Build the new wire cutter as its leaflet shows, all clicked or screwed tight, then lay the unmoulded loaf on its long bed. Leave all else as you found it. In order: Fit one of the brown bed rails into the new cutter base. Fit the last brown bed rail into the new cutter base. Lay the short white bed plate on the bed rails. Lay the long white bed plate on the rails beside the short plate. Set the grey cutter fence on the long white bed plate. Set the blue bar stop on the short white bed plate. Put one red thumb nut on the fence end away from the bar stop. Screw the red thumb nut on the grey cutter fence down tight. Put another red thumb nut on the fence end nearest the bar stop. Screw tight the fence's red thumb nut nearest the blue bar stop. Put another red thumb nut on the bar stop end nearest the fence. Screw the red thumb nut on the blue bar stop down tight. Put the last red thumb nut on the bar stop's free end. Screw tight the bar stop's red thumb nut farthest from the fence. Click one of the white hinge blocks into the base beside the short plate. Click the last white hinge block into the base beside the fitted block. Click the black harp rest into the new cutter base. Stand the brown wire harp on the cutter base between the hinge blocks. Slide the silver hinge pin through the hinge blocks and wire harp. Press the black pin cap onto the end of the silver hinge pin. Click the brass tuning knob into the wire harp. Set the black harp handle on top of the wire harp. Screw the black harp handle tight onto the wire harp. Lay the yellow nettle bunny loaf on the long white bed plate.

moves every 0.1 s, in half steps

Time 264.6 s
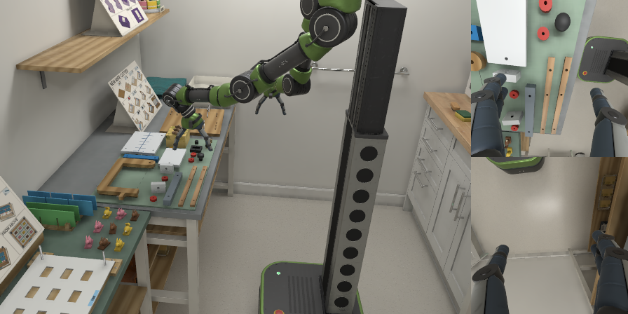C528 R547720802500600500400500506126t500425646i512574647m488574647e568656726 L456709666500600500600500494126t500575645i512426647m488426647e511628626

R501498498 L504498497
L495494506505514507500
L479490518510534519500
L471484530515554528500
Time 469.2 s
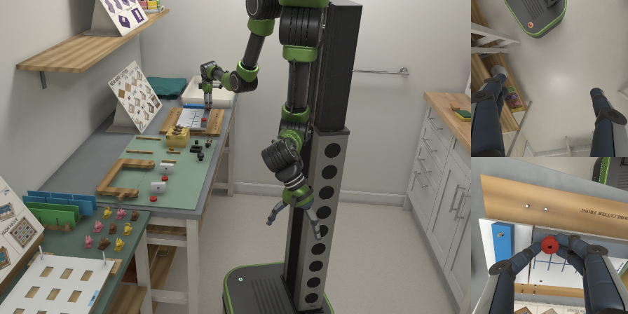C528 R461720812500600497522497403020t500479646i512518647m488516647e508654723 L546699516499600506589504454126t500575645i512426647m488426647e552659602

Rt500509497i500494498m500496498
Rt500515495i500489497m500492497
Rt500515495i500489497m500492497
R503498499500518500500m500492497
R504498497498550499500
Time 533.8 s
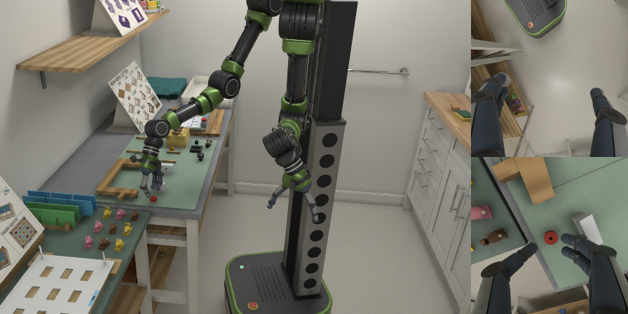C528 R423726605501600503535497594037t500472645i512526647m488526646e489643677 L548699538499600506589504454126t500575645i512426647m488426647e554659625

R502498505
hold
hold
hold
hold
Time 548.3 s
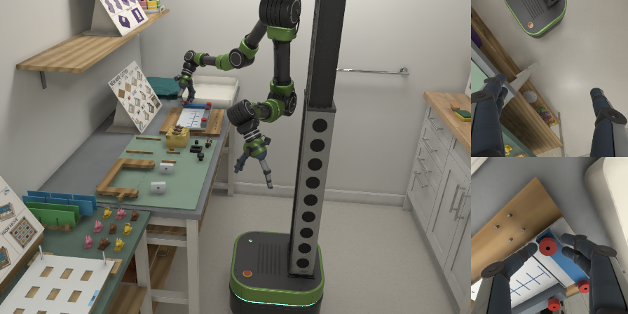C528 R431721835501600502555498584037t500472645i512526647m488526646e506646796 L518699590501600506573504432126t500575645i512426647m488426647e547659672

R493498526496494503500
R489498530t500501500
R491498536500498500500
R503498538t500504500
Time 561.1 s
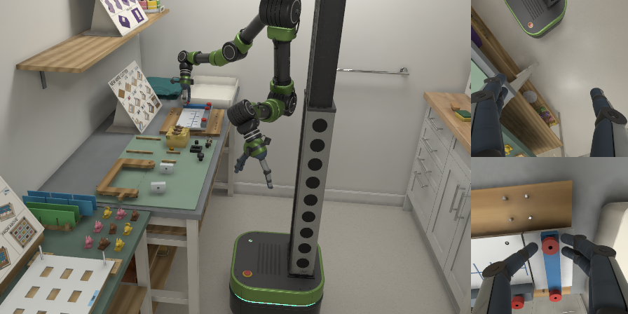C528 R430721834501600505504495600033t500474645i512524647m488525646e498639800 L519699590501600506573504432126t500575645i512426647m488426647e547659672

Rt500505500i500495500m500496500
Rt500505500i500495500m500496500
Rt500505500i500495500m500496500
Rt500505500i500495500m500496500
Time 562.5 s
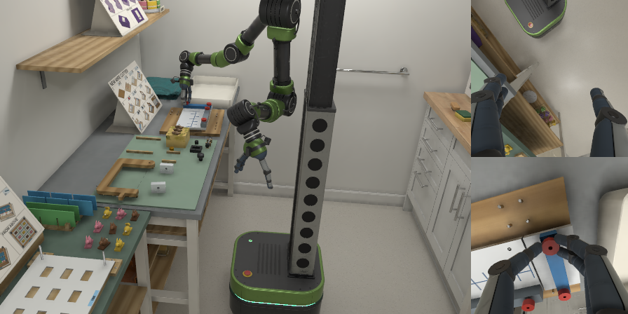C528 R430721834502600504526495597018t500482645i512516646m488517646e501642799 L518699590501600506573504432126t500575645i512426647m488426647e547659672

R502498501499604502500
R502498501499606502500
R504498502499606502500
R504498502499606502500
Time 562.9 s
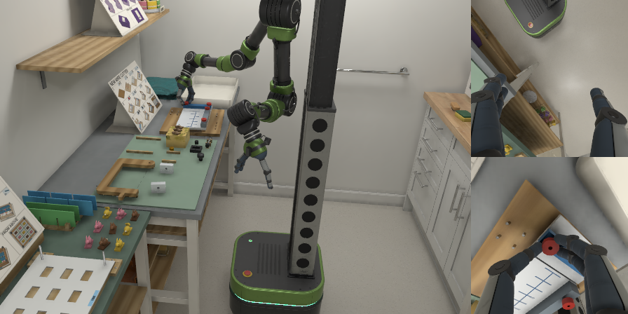C528 R430721834504600502576495565018t500482645i512515646m488517646e509648793 L519699590501600506573504432126t500575645i512426647m488426647e547659672

R504498502502606501500
R504498502502606501500
R504498500502606501500
R504498500501606503500
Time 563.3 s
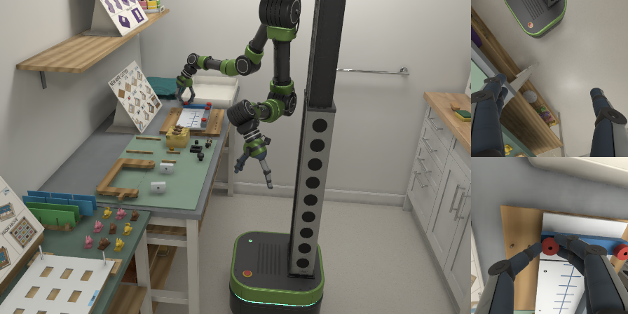C528 R430721834505600500599495510018t500482645i512515646m488517646e515653787 L518699590501600506573504432126t500575645i512426647m488426647e547659672

R502498501501588503500
R502498501501556503500
hold
hold
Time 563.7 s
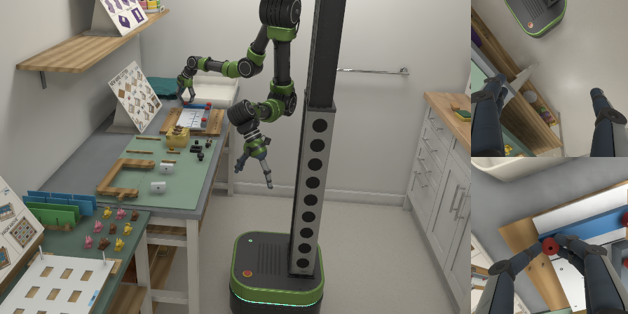C528 R430721834504600498596496471018t500482645i512515646m488517646e517654784 L519699590501600506573504432126t500575645i512426647m488426647e547659672

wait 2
R503498499t500512496i500491497m500491497
Rt500504499i500497499m500497499
Rt500499500i500501500m500501500
Rt500498500i500502500m500502500
Rt500497500i500503500m500503500
Rt500496500i500504500m500504500
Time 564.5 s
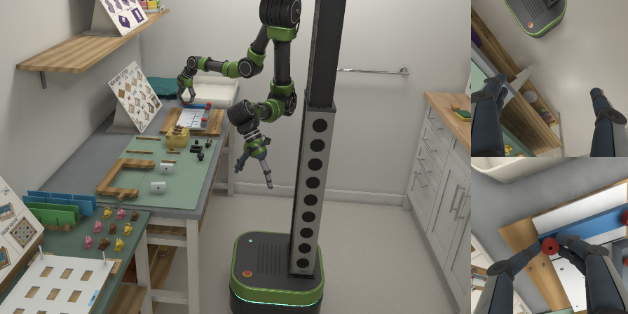C528 R430721834504600498595496470023t500479645i512518647m488520646e517654784 L519699590501600506573504432126t500575645i512426647m488426647e547659672

Rt500494500i500508500m500506500
hold
hold
hold
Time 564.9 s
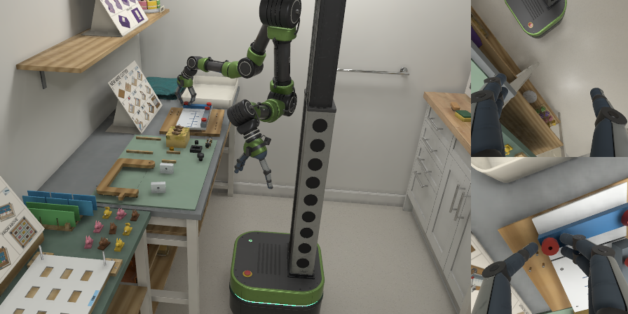C528 R430721834504600498595496470035t500473645i512525647m488525646e517654784 L519699590501600506573504432126t500575645i512426647m488426647e547659672

R503498499500494500500
R503496499500460500500
R501492498501420498500
R501492498500390500500
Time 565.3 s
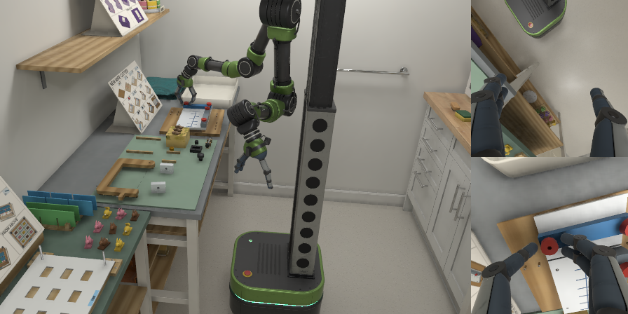C528 R430721834505600499599495489036t500473645i512526647m488526646e516654785 L519699590501600506573504432126t500575645i512426647m488426647e547659672

R501494498500378500500
R499496497499374502500
R499498497499374502500
R501498498499374502500
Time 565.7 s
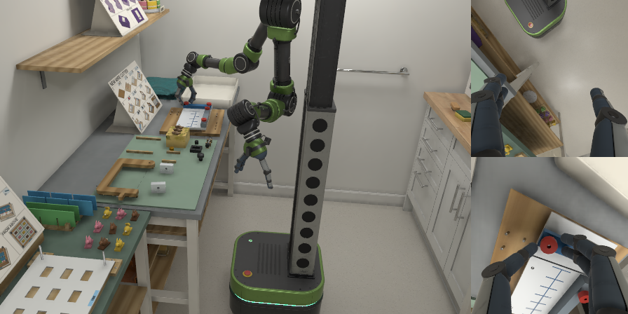C528 R430721834505600503582495557036t500473645i512526647m488526646e511650791 L519699590501600506573504432126t500575645i512426647m488426647e547659672

R501498498497374501500
R504500497498374499500
R504502497498380499500t500503500i500496500m500496500
R502500496497414501500t500504500i500495500
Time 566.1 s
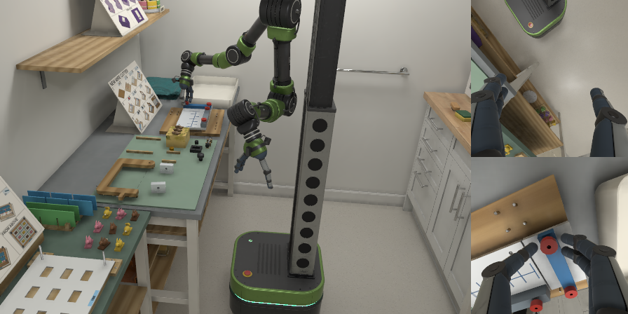C528 R431721834502600505524495597035t500473645i512525647m488525646e501642799 L519699590501600506573504432126t500575645i512426647m488426647e547659672

R502498496t500504500i500495500m500496500
Rt500504500i500495500m500496500
Rt500504500i500495500m500496500
Rt500504500i500495500m500496500
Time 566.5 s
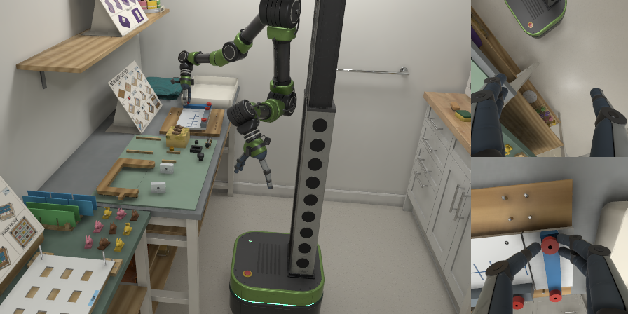C528 R431721834500600504504496600024t500479645i512519647m488520646e498639800 L519699590501600506573504432126t500575645i512426647m488426647e547659672

Rt500504500i500498500m500496500
Rt500499500i500500499m500496500
Rm500496500
Rt500501500i500499500m500501500
Rt500508498i500494499m500496499
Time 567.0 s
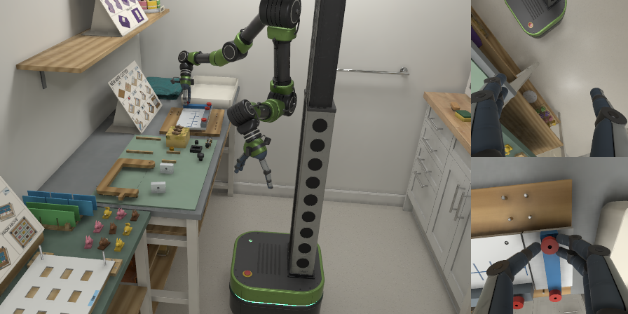C528 R431721834501600504504496600022t500479645i512519647m488517647e498639800 L519699590501600506573504432126t500575645i512426647m488426647e547659672

Rt500513496i500490497m500492497
R501498498500504500500t500511496
R500498500502534501500t500511496i500490497m500492497
R500498500502566501500t500511496m500492497
R500498500500590500500t500512495i500489496m500491496
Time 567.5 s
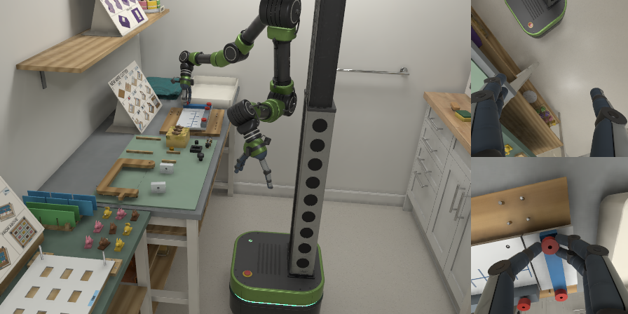C528 R431721834501600504520495598018t500481645i512517646m488515646e500641799 L519699590501600506573504432126t500575645i512426647m488426647e547659672

R499498502500602500500t500514495i500488496m500490497
R499498502500604500500t500516494i500487495m500489496
R499498502499606502500
R501498503501604503500
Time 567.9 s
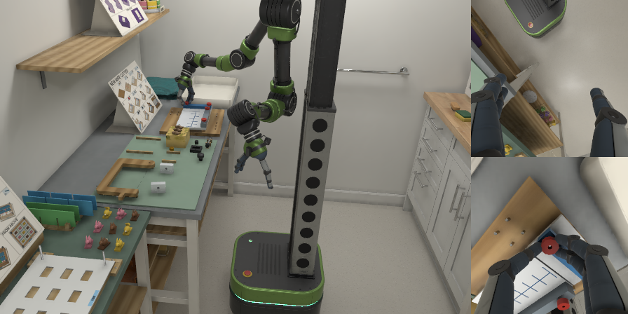C528 R430722834504600503571495570018t500481645i512517646m488515646e508648794 L519699590501600506573504432126t500575645i512426647m488426647e547659672

R501498503501606503500
R501498503502604501500
R501498503502604501500
R503498504502604501500
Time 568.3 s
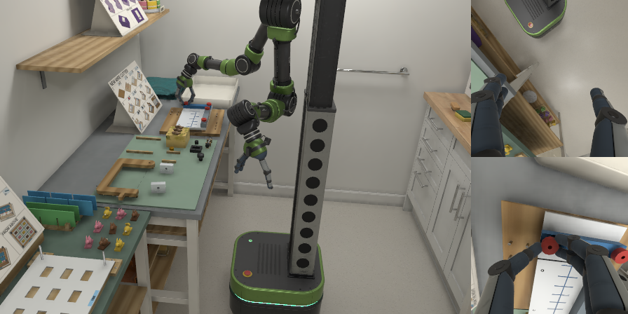C528 R430722834505600500598495517018t500481645i512517646m488515646e514652787 L519699589501600506573504432126t500575645i512426647m488426647e547659672

R503498504501600503500
R501498503501572503500
hold
R501498503502514501500
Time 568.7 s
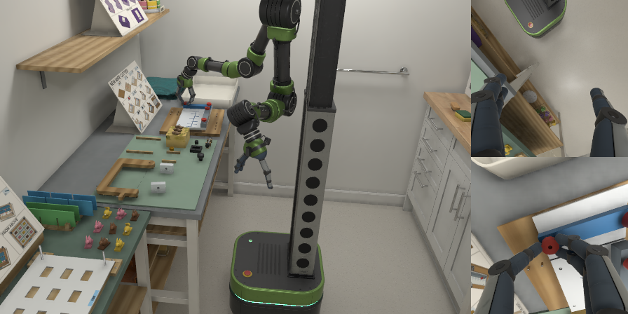C528 R430722834503600498596496472017t500482645i512517646m488515646e517654784 L519699589501600506573504432126t500575645i512426647m488426647e547659672

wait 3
Rt500508497i500493498m500494498
Rt500499500i500499500m500499500
Rt500498500i500501500m500501500
R504498502t500497500i500502500m500502500
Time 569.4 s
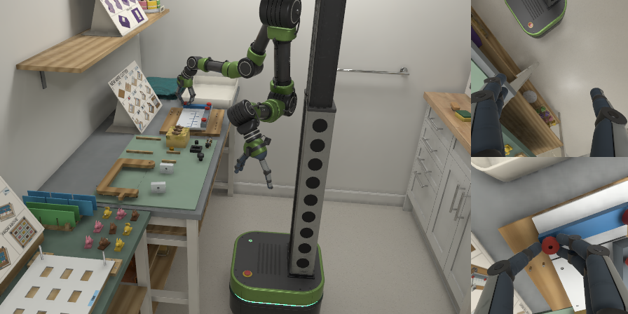C528 R430721834503600498595496470021t500480645i512519647m488517647e517654784 L519699590501600506573504432126t500575645i512426647m488426647e547659672

R504498502t500497500i500503500m500503500
Rt500494500i500507500m500508500
Ri500506500m500509500
Rm500506500
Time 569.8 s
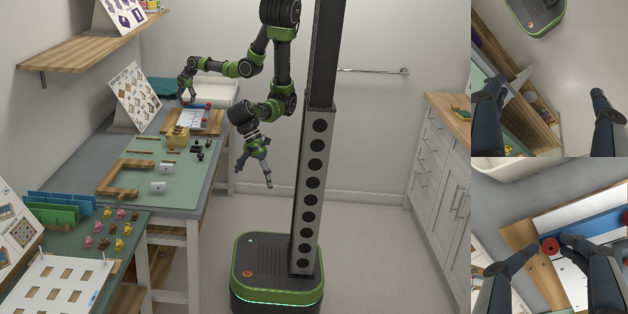C528 R430721835503600498595496470034t500474645i512525647m488525647e517654784 L518699590501600506573504432126t500575645i512426647m488426647e547659672

hold
hold
R503498499500478500500
R504494497501440498500
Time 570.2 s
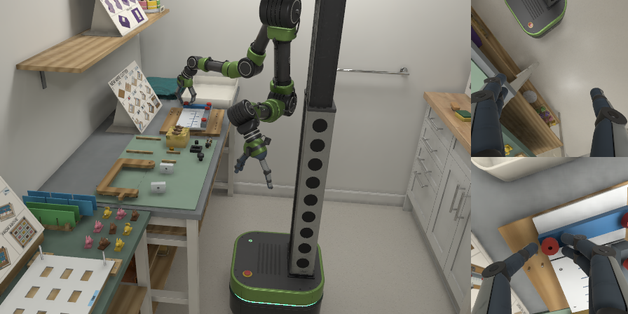C528 R430721834504600499597496477036t500473645i512526647m488526647e517654784 L519699590501600506573504432126t500575645i512426647m488426647e547659672

R501492498501404498500
R501494498500384500500
R501496498499376502500
R499496497499374502500
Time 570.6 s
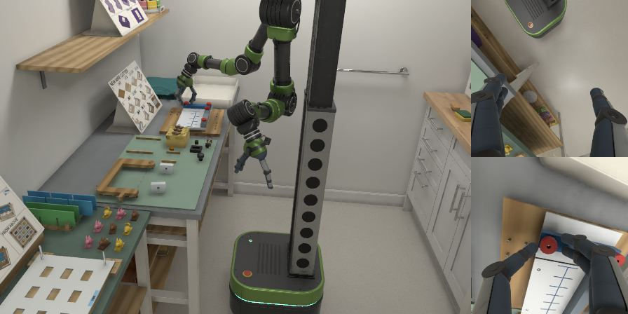C528 R431721834505600502591495541036t500473645i512526647m488526647e514652789 L519699590501600506573504432126t500575645i512426647m488426647e547659672

R499496497499374502500
R501496498497374501500
R502498496498374499500
R504502497498374499500
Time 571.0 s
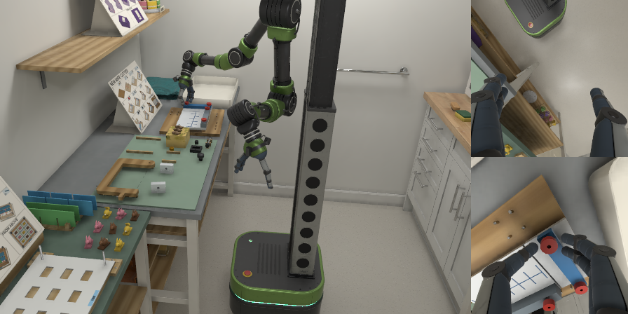C528 R430721834503600505541495591036t500473645i512526647m488526647e505645796 L519699590501600506573504432126t500575645i512426647m488426647e547659672

R502502496498396499500t500504501i500494500m500495500
R502500496497434501500
Rt500504500i500494500m500495500
Rt500506500i500494500m500495500
